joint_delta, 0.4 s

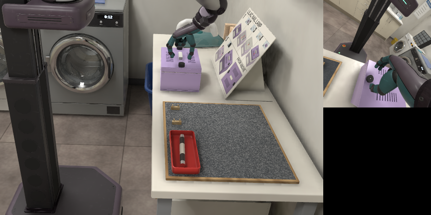R joints 24 78 52 75 144 -82 45, 491 67 154, 0 0 -100, -97 26 0, 52, tips 14 14 124, 24 80 125, 6 80 125, -10 41 66, -21 39 59. Torso joints 878. Base. Camera 369 -1260 685, 4 86 -50, 100 -1 5

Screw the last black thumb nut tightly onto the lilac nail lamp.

R456412542661432446404501t500500500i500500500m500500500r500500500l500500500 B500500500
